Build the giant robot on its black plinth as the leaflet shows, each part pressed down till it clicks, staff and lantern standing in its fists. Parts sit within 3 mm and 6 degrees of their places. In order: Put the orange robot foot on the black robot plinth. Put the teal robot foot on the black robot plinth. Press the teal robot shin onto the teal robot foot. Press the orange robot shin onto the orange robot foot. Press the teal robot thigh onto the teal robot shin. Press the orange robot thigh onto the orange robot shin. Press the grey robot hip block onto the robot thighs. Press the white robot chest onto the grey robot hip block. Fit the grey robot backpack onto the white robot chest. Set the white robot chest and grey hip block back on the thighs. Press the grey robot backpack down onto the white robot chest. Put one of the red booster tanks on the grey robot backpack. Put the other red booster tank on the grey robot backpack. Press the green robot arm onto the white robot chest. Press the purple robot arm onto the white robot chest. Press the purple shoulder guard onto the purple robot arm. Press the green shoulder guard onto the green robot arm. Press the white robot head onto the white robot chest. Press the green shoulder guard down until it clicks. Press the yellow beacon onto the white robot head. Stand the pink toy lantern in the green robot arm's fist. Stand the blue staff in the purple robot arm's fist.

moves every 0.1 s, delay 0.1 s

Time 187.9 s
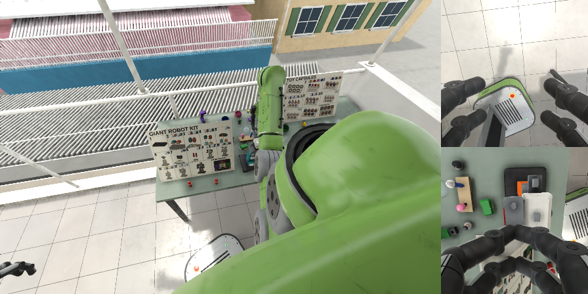C555 R545644381500600500519500402000t519496646i518505646m482505646r482496646e539605308 L352656237501600500494500600057t519536647i518463646m482463647r482536647e425613224

R501520500
R501527500
R501525500
R501517500
R500509499
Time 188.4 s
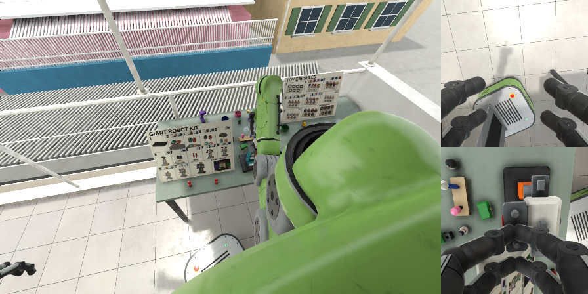C555 R545654382500600501519500402000t519496645i518505646m482505646r482496646e539612308 L352656237501600500494500600057t519536647i518463646m482463647r482536647e425613224

hold
hold
R501509499
hold
R501509498
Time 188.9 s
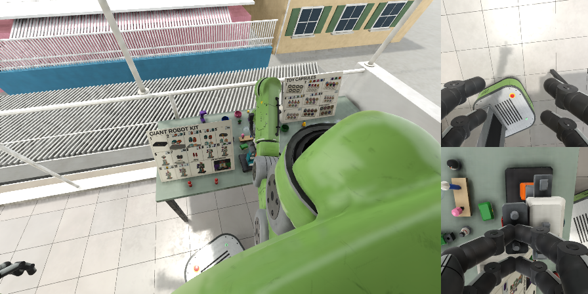C555 R545654383501600502519501402000t519496646i518505646m482505646r482496646e539613309 L352656238501600500494500600057t519536647i518463646m482463647r482536647e425613224

hold
R501509498
hold
hold
hold
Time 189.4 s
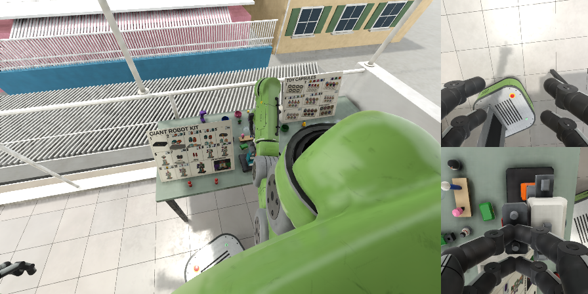C555 R545654383501600502519501402000t519496646i518505646m482505646r482496646e539613309 L352656238501600500494500600057t519536647i518463646m482463647r482536647e425613224

hold
hold
R501510497
R502511497
R502512497
R501513496
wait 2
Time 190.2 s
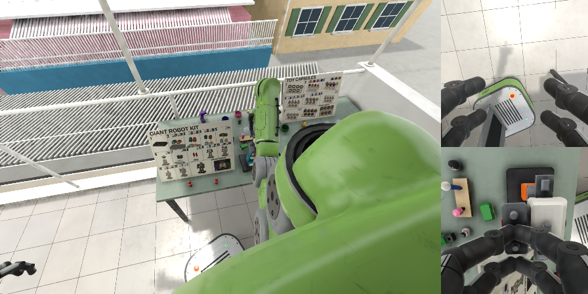C555 R545654383502600502519502402000t519496646i518505646m482505646r482496646e539613309 L352656238501600500494500600057t519536647i518463646m482463647r482536647e425613225

R502514497
hold
R502514496497500502500
hold
Ri500464474
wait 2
R502502499499500501500
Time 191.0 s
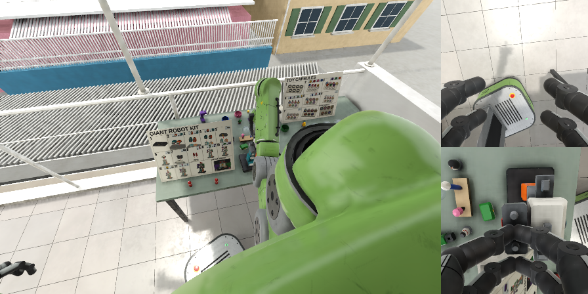C555 R545654383501600502520502402000t519496646i518505645m482505646r482496646e539613309 L352656238501600500494500600057t519536647i518463646m482463647r482536647e425613225

R502502497498500501500
R502495497498500502500
R501485497
R501476498
R500474498
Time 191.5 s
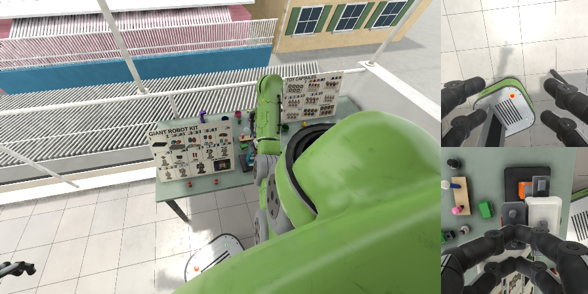C555 R545649382500600500520500402000t519496646i518505646m482505646r482496646e539609308 L352656237501600500494500600057t519536647i518463646m482463647r482536647e425613223

R500479498
R500486499
R501493500
R501498500
hold
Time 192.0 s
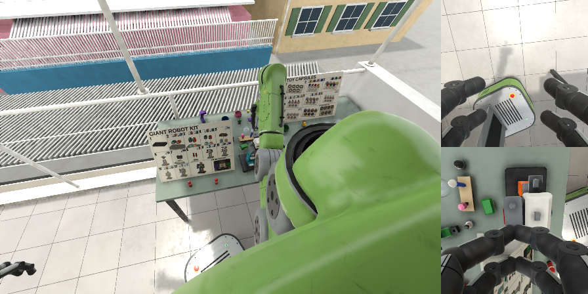C555 R545642382500600500520500402000t519496646i518505646m482505646r482496646e539604309 L352656237501600500494500600057t519536647i518463646m482463647r482536647e425613224

hold
hold
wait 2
R500500498
hold
R500499499
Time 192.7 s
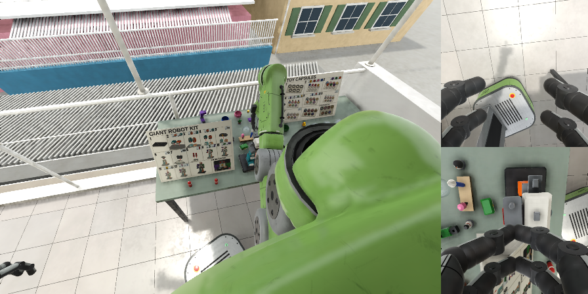C555 R545642381500600500520500402000t519496646i518505646m482505646r482496646e539604308 L352656237501600500494500600057t519536647i518463646m482463647r482536647e425613224

hold
hold
R493499501500503500500t500522487i500468478m500467478r500532478
R484497503500507500500t500505495i500487491m500487491r500512491
R470494506500513500500t500485500i500512499m500512499r500487499
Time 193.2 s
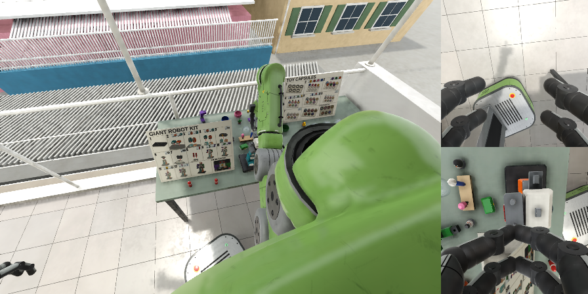C555 R541642382500600500515500401000t519495646i518505646m482505646r482496646e537604310 L352656237501600500494500600057t519536647i518463646m482463647r482536647e425613224

R457492508500519500500t500478501i500522501m500521501r500478501
R446492506500524500500r500479502e480497511
R440492503500527500500e478494508
R439494498500529500500m500506500e477494505
R440497492501530501500e477496501
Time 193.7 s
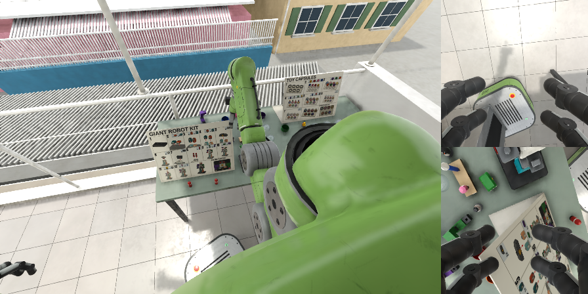C555 R513639385501600499470500405037t519473647i518526647m482526647r482474647e527602314 L352657237501600500494500600057t519536647i518463646m482463647r482536647e425613223

R442500484501531501500e478500496
R444502478500532501500e479503493
R448510474500531501500e482507489
R454519471500529501500e486511485
R461529468500526501500e490516480
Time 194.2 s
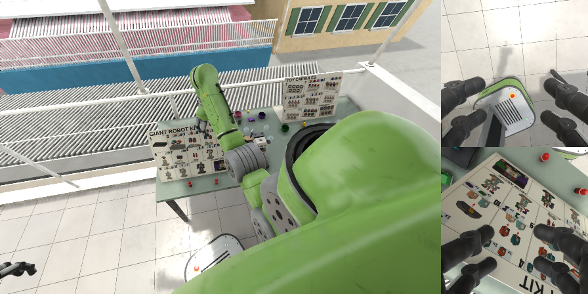C555 R483643374501600500423501436038t519473647i518527647m482527646r482473647e517604309 L353656237501600500494500600057t519536647i518463646m482463647r482536647e425613224

R467537468500523501500
R472543467500521501500
R476546467500520501500
R479547466500519501500
R480546465500518501500
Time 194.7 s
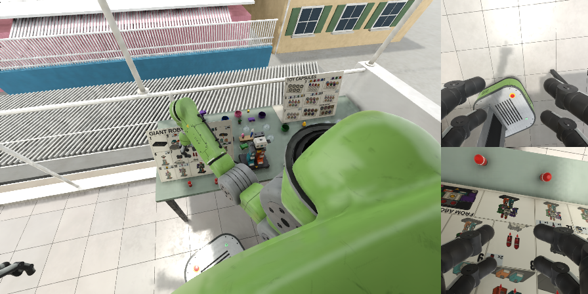C555 R468663358501600500406501467038t519473647i518527647m482527646r482473647e515617300 L353656237501600500494500600057t519536647i518463646m482463647r482536647e425612224

R483542466500516501500e504523481
R486537469500514501500
R491528477500511501500
R495517486500507501500
R499507494
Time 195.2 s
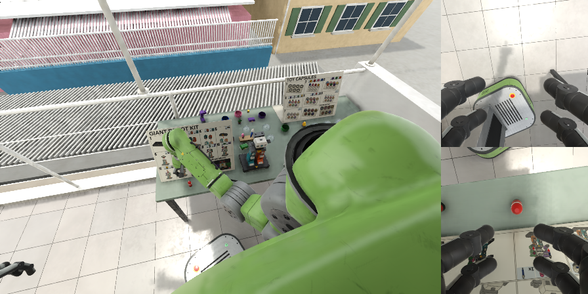C555 R460683342501600500400501493038t519473647i518527647m482527646r482473647e516630291 L352656237501600500494500600057t519536647i518463646m482463647r482536647e425613224

R501502498
hold
hold
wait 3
R502499501
hold
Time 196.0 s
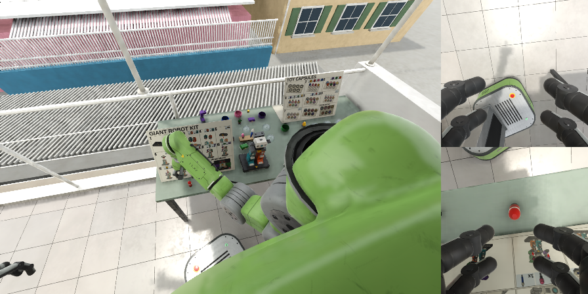C555 R460683342500600500400500494038t519473647i518527647m482527646r482473647e516630290 L352656237501600500494500600057t519536647i518463646m482463647r482536647e425613224

hold
hold
R501508499
R501519499
R500532499
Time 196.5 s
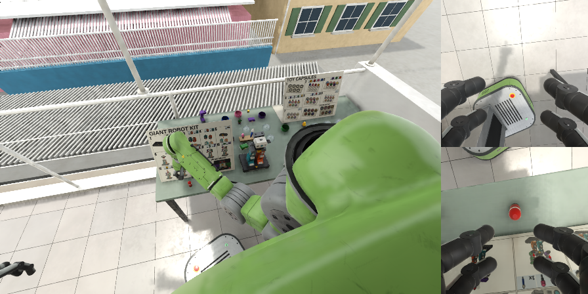C555 R460687342500600500400500494038t519473647i518527647m482527646r482473647e517632290 L352656237501600500494500600057t519536647i518463646m482463647r482536647e425613224

R500540500
R501536499
R502524499
R502512499
hold
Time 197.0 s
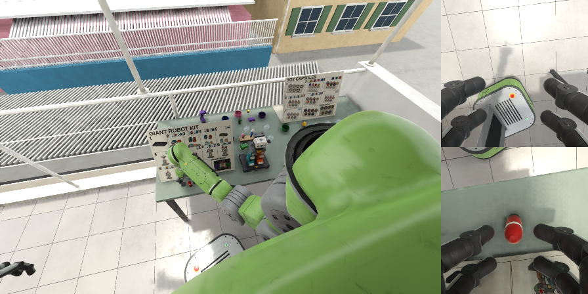C555 R460703342500600500400500494038t519473647i518527647m482527646r482473647e517636290 L353656237501600500494500600057t519536647i518463646m482463647r482536647e425613224

hold
hold
Rt500503500i500497500m500498500r500503500
Rt500508500i500491500m500492500r500508500
Rt500512500i500488500m500489500r500512500
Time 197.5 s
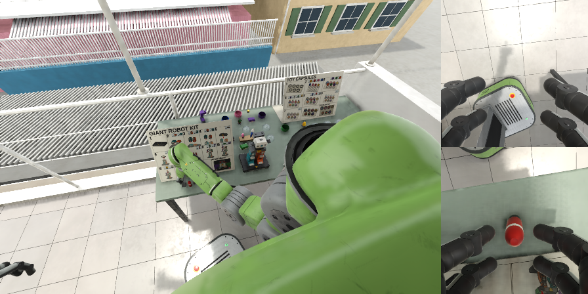C555 R460703342500600500400500494035t519475647i518525647m482526646r482474647e517636290 L352656237501600500494500600057t519536647i518463646m482463647r482536647e425613224

Rt500512500i500488500m500488500r500512500
Rt500505500i500494500m500490500r500505500
Rt500504500i500495500m500495500r500505500
R501499500t500505498i500492497m500495498r500507498
R501495500t500516493i500477489m500482491r500521490
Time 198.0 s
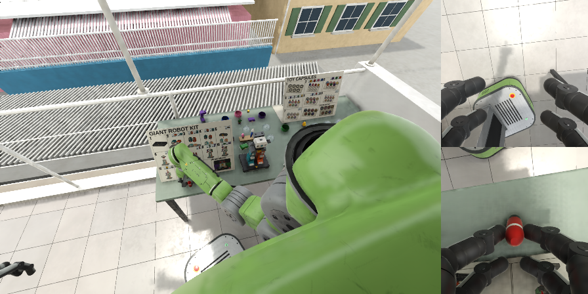C555 R460703342500600500400500494013t519486647i518515647m482512646r482488646e517636290 L352656237501600500494500600057t519536647i518463646m482463647r482536647e425613224

R502490501t500524487i500466480m500471483r500531482
R505480503500501500500r500524485
R508469507i500468482m500478487r500522487
R514460514500502500500t500522489r500521488
R521457520500503500500m500479488
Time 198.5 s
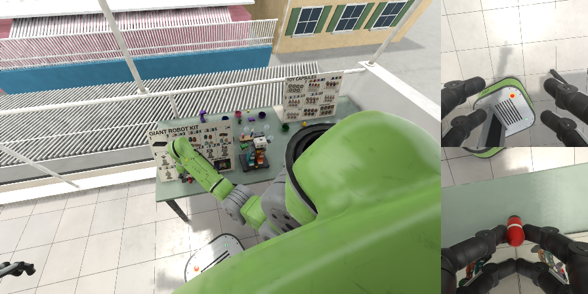C555 R463690345500600500400500495010t519488646i518514646m482506643r482496643e518633291 L353656237501600500494500600057t519536647i518463646m482463647r482536647e425613224

R527456524500504500500
R531457527499504499500
R534459529499504499500
R536460529500505499500
R539462528500505499500
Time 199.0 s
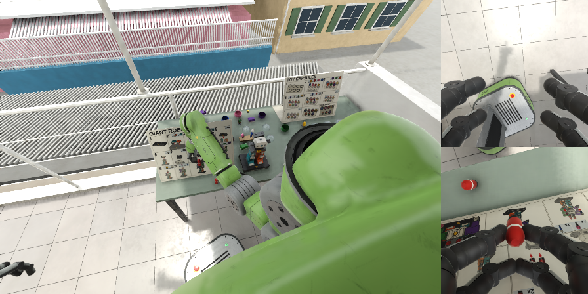C555 R479667359499600500400499503010t519488646i518514646m482506643r482496643e520624297 L352656237501600500494500600057t519536647i518463646m482463647r482536647e425613224

R541463528500505499500
R543466527500506499500
R545468526500506499500
R548471525500505499500i500469483r500520488
R550474523500505500500
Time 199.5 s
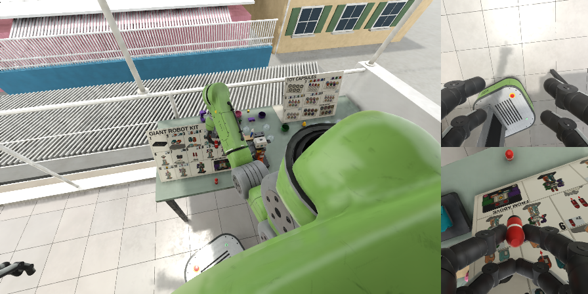C555 R502650374500600500401500513010t519488646i518514646m482506643r482496643e525612304 L352656237501600500494500600057t519536647i518463646m482463647r482536647e425613224

R553479521500506500500e515476512 Le500501500
R554482520500507499500
R555486517500506499500
R557489515500506499500
R558491513501506499500t499521489
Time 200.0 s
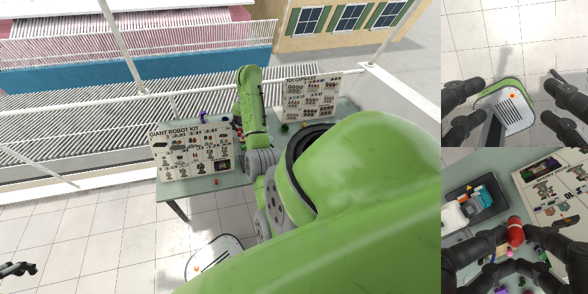C555 R531643384499600499403500524010t519488646i518514646m482506643r482496643e534604311 L352657237501600500494500600057t519536647i518463646m482463647r482536647e425614224

R556495510501506499500
R548501507500505499500
R538505504500504499500
R523507502
R511506500501501500500
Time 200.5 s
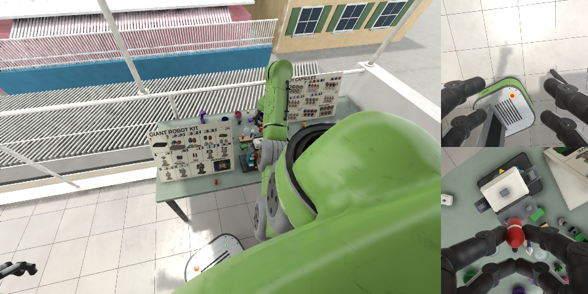C555 R554644388500600499405500532010t518488646i518514646m482506643r482496643e542603315 L352657237501600500494500600057t519536647i518463646m482463647r482536647e425614224

R504503499
hold
R500499499
hold
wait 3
R499499499
